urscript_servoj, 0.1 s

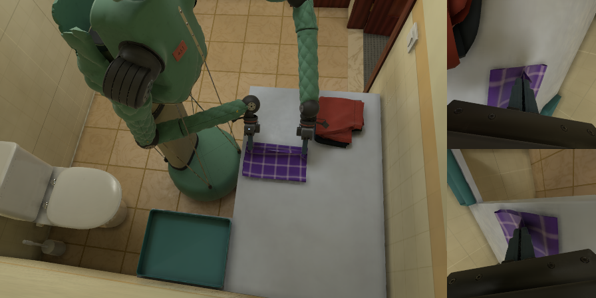R joints -17 0 -37 109 -58 -107 13, 395 -80 39, 20 -72 -66, -11 66 -75, 2. L joints 53 36 -99 96 74 -18 -115, 644 -28 40, 14 -73 -67, 13 -66 74, 2. Torso joints 947. Base. Camera 645 -665 1547, -23 33 -92, 94 33 -11
servoj([-0.2987, -0.0004, -0.6383, 1.9044, -1.0151, -1.8757, 0.2291]) # right
rq_move(250) # right
servoj([0.9260, 0.6255, -1.7310, 1.6696, 1.2845, -0.3168, -1.9986]) # left
rq_move(251) # left
set_torso([0.947])
set_base([0.000, 0.000, 0.0000])

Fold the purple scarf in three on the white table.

servoj([-0.2965, -0.0005, -0.6437, 1.9019, -1.0274, -1.8839, 0.2267]) # right
rq_move(255) # right
servoj([0.9240, 0.6295, -1.7319, 1.6728, 1.3026, -0.2961, -2.0211]) # left
rq_move(255) # left
set_base([0.000, 0.000, -0.0005])
